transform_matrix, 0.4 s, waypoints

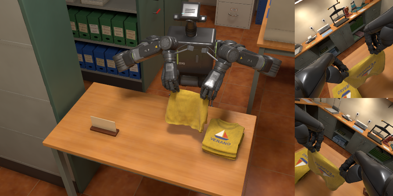R 514 -12 308, 0 21 -98, 100 -1 -1, 0, tips 15 39 124, 22 49 125, 5 50 126, -11 43 119, -28 49 109. L 539 121 308, -7 -19 -98, -94 35 0, 0, tips 18 -40 124, 23 -54 127, 6 -53 125, -13 -47 122, -27 -49 109. Base. Camera 1717 157 1260, -75 -20 -64, -22 98 -5
right matrix: 0.011 1.000 -0.004 0.514 0.978 -0.010 0.206 -0.012 0.206 -0.006 -0.978 0.308; gripper: 0.000; thumb: 0.015 0.039 0.124; index: 0.022 0.049 0.125; middle: 0.005 0.050 0.126; ring: -0.011 0.043 0.119; little: -0.028 0.049 0.109
left matrix: -0.338 -0.938 -0.073 0.539 -0.918 0.346 -0.194 0.121 0.208 0.001 -0.978 0.308; gripper: 0.000; thumb: 0.018 -0.040 0.124; index: 0.023 -0.054 0.127; middle: 0.006 -0.053 0.125; ring: -0.013 -0.047 0.122; little: -0.027 -0.049 0.109
base: 0.000 0.000 0.000

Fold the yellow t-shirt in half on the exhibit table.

right matrix: 0.010 1.000 -0.006 0.489 0.978 -0.009 0.207 0.029 0.207 -0.008 -0.978 0.314; thumb: 0.021 0.080 0.098; index: 0.018 0.023 0.111; middle: 0.005 0.036 0.118; ring: -0.011 0.042 0.119
left matrix: -0.339 -0.938 -0.076 0.514 -0.918 0.347 -0.194 0.161 0.208 0.004 -0.978 0.315; thumb: 0.022 -0.084 0.097; index: 0.017 -0.023 0.111; middle: 0.005 -0.041 0.119; ring: -0.012 -0.048 0.122
